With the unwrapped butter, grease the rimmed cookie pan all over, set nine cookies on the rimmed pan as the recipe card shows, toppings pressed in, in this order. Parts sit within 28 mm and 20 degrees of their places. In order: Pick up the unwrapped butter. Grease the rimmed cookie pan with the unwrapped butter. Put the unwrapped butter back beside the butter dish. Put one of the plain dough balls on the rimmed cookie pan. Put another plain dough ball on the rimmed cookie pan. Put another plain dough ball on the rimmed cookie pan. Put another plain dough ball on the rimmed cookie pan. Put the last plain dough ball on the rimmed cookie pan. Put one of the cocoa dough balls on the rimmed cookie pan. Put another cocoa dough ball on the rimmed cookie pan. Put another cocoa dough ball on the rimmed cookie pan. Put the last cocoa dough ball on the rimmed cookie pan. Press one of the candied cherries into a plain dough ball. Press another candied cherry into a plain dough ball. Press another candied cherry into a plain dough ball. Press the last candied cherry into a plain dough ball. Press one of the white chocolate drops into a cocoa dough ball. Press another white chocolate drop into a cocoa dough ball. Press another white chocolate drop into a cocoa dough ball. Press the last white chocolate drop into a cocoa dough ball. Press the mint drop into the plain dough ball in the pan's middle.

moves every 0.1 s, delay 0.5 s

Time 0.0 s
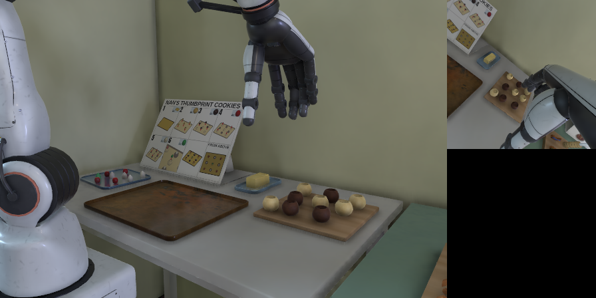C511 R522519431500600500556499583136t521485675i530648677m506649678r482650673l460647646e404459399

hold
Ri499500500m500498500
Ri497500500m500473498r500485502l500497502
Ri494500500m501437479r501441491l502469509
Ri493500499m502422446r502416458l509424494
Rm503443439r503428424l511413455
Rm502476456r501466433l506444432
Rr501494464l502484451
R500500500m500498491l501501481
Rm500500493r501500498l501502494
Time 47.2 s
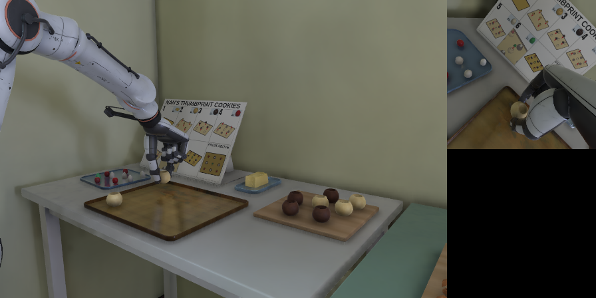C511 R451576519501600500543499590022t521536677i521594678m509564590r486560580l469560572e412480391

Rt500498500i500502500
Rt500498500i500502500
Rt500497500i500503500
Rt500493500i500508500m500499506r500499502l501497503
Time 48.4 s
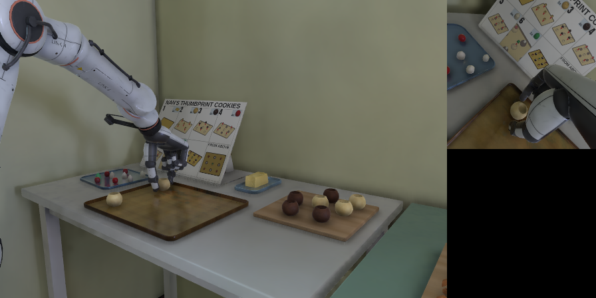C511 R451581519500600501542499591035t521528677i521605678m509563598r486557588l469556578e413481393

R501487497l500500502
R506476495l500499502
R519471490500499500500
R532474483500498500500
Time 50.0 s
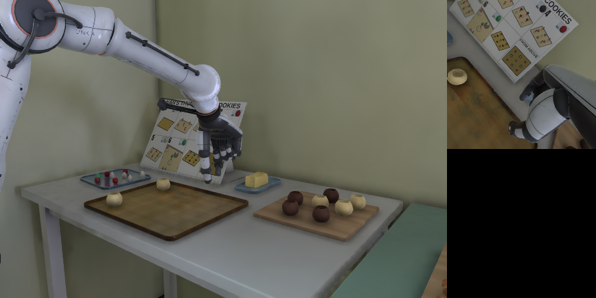C511 R493569499500600501533499594035t521527677i521605678m509562605r486557594l469555584e424480386

R551500474500497499500
R549500475500497500500
R549500474500497500500
R548500475500498500500
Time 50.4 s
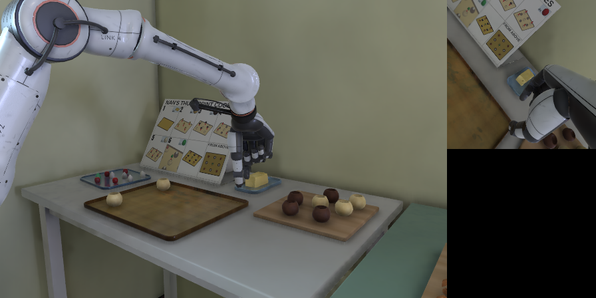C511 R514569489500600500529500596035t521527677i521605678m509562605r486557594l469555584e433483387

R545501477500498499500
R540501480500498499500
R530500484500498499500
R520499489
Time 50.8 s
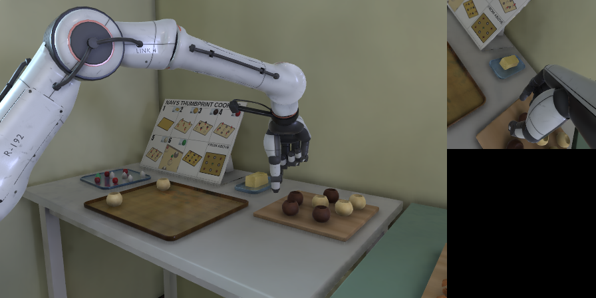C511 R537569478500600501524499597035t521527677i521605678m509562605r486557594l469555584e446490388

R510498495
hold
R499499500500500500500
hold
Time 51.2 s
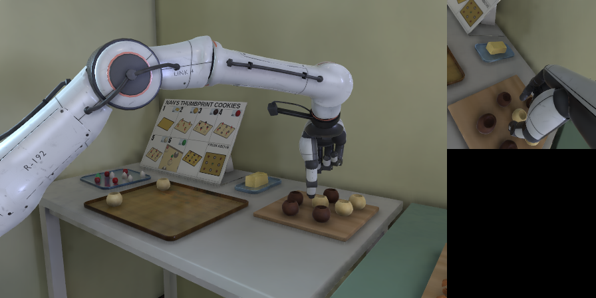C511 R556569468500600501521499598035t521527677i521605678m509562605r486557594l469555584e460500388

hold
hold
hold
R498499501
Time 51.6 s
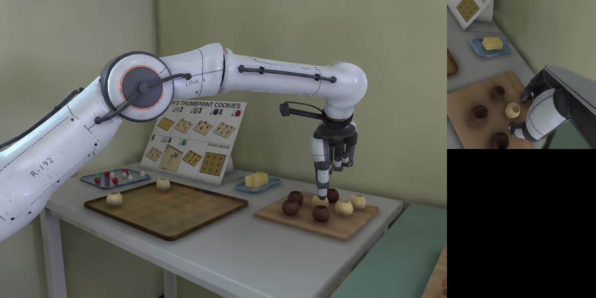C511 R560569467500600501520499598035t521527677i521605678m509562605r486557594l469555584e464505388

hold
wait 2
R500505502
R501511504
R501515504
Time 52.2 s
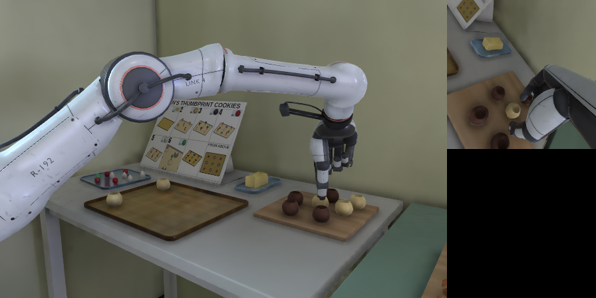C511 R560569467500600501520499598035t521527677i521605678m509562605r486557594l469555584e464505388

R501514503t500503500i500497500
R500512502t500506500i500495500
R499510501i500495500
R499506500t500505500i500495500
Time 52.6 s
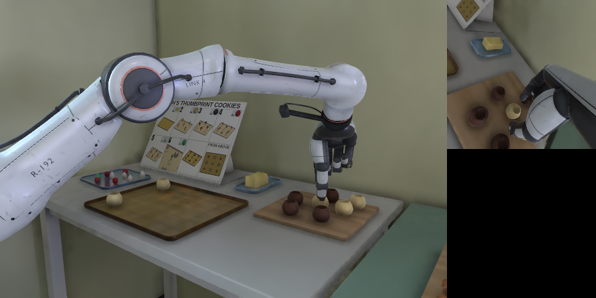C511 R560571468500600501520499598035t521527677i521605678m509562605r486557594l469555584e464505388

R499503500t500504500i500494500
Rt500504500
Rt500504500i500494500
Rt500500499i500494500
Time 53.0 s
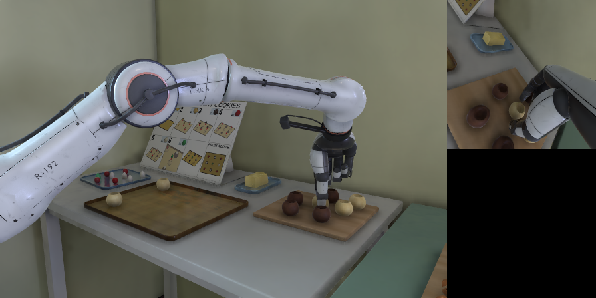C511 R561577469500600501520499598029t521531677i521602678m509562605r486557594l469555584e466507389

R499499499t500502499i500497499
Rt501507498i501493498m500500498r500500497l501501498
Rt501513498i501491497m500499495r500500496l501501496
R499497500t501513498r500500496
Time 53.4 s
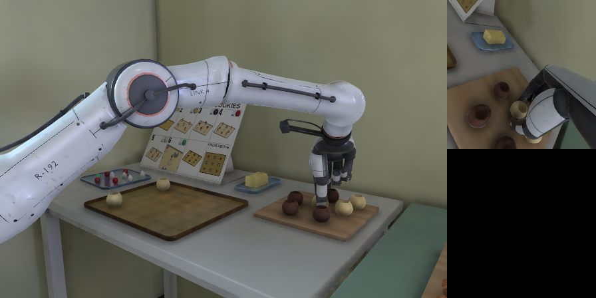C511 R561579469500600501520499598022t521536677i522597678m509562605r486557594l469555584e466508389

R498488500i501491498m500500495r500500496l501501496
R494478500i501490498m500500495r500500496l501501497
R483472502r500500496l501501497
R470472505m500500496r500501496l500501497
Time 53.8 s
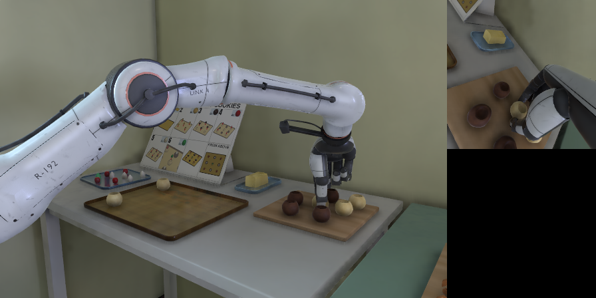C511 R561579469500600501520499598021t521536676i522594678m509562604r486557592l470556583e466507389

R458479508m500500496r500501496l500501497
R452490508
R448498507m500501496r499501496l500501497
R448499507
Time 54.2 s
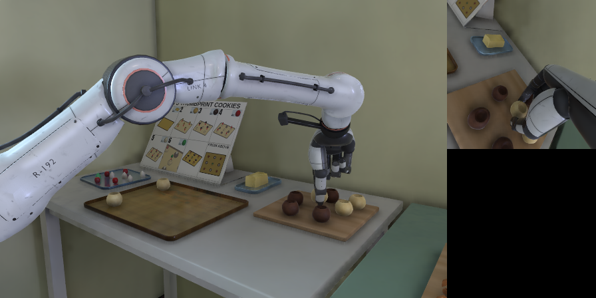C511 R559573469500600501520499598019t521537676i521595678m510562597r486557587l470557578e465506389

R447498508
R448497508m500502498r500502498
R451498506
R450499506
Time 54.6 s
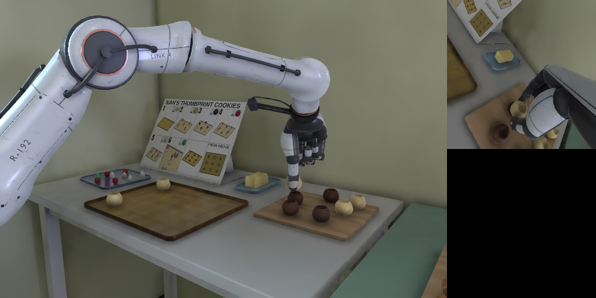C511 R541566472501600501520499598019t521537676i521595678m510562593r486558583l470558575e451493386

R449499506500501501500
R449499506
R449500507
R449500508
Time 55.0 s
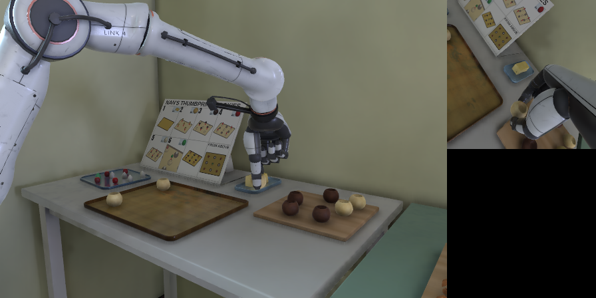C511 R518566476501600501520499598020t521537676i521595678m510564589r486559580l469559573e436483382

R450500507
R449500506
R450504506
R453509507
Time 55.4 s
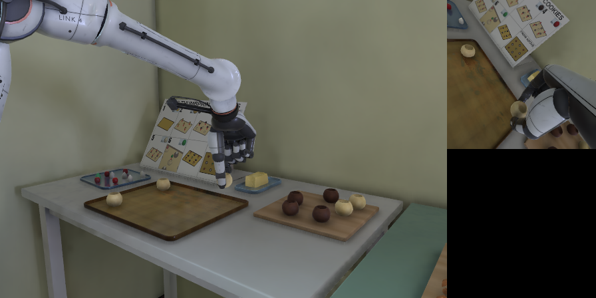C511 R496566479501600501521499598021t521537676i521595678m510565589r486560580l469559573e422477376

R463518506
R475525505
R487524502500500501500
R495519500
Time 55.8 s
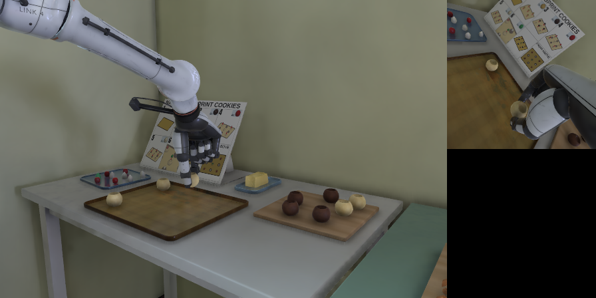C511 R474567482501600501521499598021t521537676i521595678m510565589r486560580l469559573e411474369

R499512499
R500507499t501508498i501492498
R500502500t500503500i500497500
R500501500t500499500i500501500
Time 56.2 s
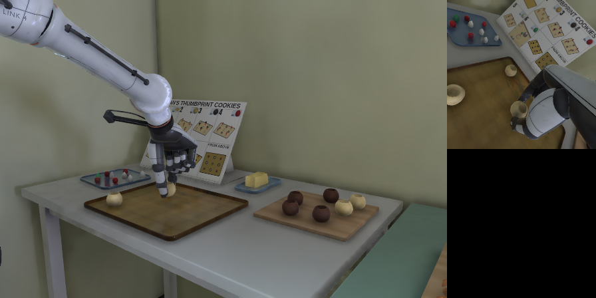C511 R459576485501600500521499598021t521537676i521595678m510565589r486560580l469559573e408473367

Rt500499500i500501500
R500500499t500498500i500502500
Rt500498500i500502500
Rt500494500i500506500m500499503r500499502l500499502
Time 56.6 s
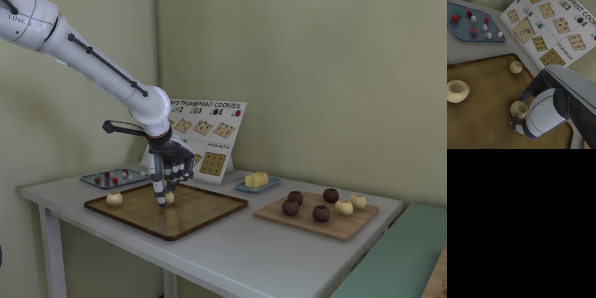C511 R459581485500600500521499598021t521537676i521595678m510565589r486560580l469559573e409474369

Rt500493500i500508500m500499508r500496504l500498505
Rm499499508r500498508l500498504
Rm499500509r500499506l501498508
R501499498m499499508r500500505
Rm500498506r500500503l501499506
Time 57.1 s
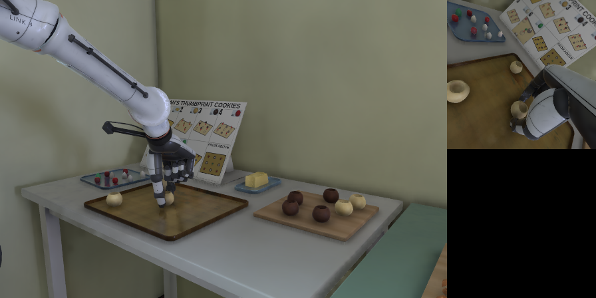C511 R458581485500600501521499598025t521535677i521597678m510565589r486560580l469559573e409474369

Rm500499505r500500503
Rr500500503
Rr500500503
R501494499r500500503l500500501
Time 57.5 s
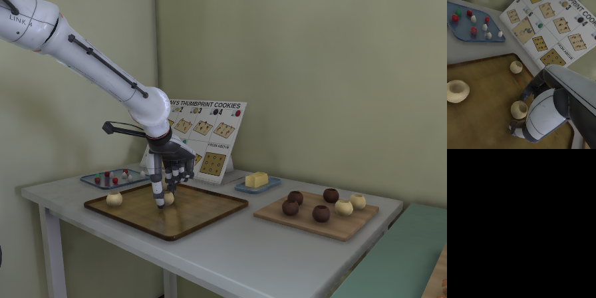C511 R459581485500600501521499598034t521528677i521605678m509563598r486557587l469557578e409474369

R503483499
R511475497
R524472494
R537478491500501500500
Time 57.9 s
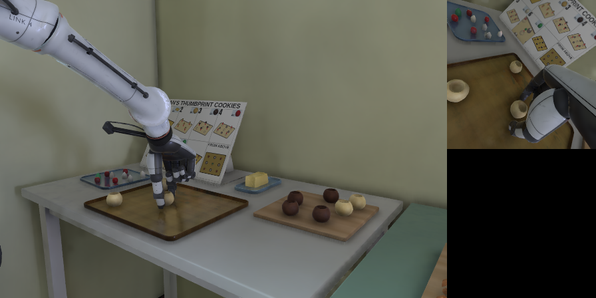C511 R459581484500600501521499598034t521528677i521606678m509561605r486557591l470556584e409474369

R546487489
R550495487
R553497486499501500500
R552499486
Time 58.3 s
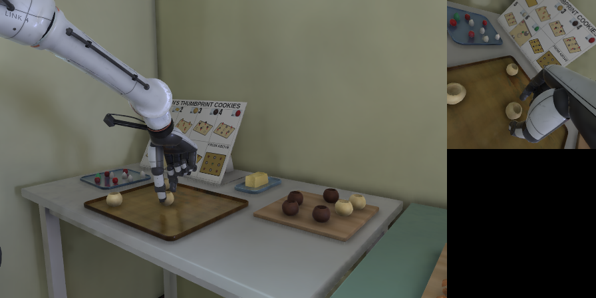C511 R461575484501600501521499598034t521528677i521606678m509562605r486557594l470556585e408473367

R552500486500501499500
R553500485
R553499485500501499500
R552499486
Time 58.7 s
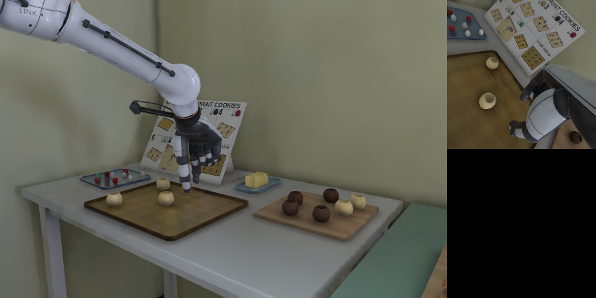C511 R480569480500600501522499598034t521528677i521606678m509562605r486557594l470556585e413474370

R550499486500501499500
R550500486500502499500
R551501486
R550501487
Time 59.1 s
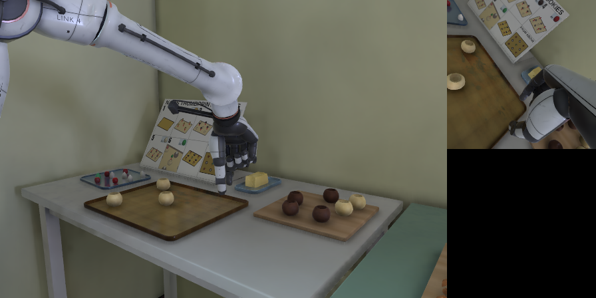C511 R503568474500600501523499597034t521528677i521606678m509562605r486557594l470556585e423477376

R551500487500501499500
R552500486
R550500486501501499500
R549501487501502499500
